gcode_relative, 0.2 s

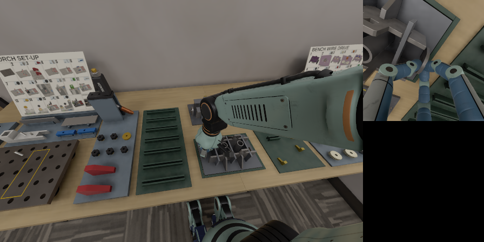R 281 69 59, 0 -1 -100, 2 100 -1, 0, tips 0 -11 146, 5 4 145, -5 4 145. Base. Camera 60 199 536, 64 -9 -77, -14 -99 0

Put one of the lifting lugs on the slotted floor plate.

G91 G1 X-0.2 Y-0.1 Z-2.9 A0.0 B0.0 C0.0 S34.1
